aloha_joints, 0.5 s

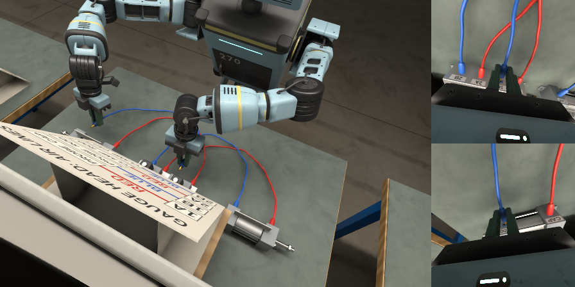R joints 134 53 -109 91 -89 73 -138, 597 -351 67, 21 -1 -98, 9 100 0, 14. L joints 130 7 -104 74 92 -77 71, 598 3 68, 20 2 -98, -7 100 0, 14. Torso joints 378. Base. Camera 920 220 739, -54 -19 -82, -43 90 8
[2.262, 0.120, -1.810, 1.290, 1.609, -1.346, 1.240, 0.12, 2.337, 0.926, -1.906, 1.581, -1.559, 1.279, -2.404, 0.12, 0.378, 0.000, 0.000, 0.000]

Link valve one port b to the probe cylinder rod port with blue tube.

[2.225, 0.125, -1.812, 1.287, 1.585, -1.309, 1.159, 0.00, 2.301, 0.929, -1.907, 1.580, -1.575, 1.236, -2.485, 0.00, 0.378, 0.000, 0.000, 0.000]
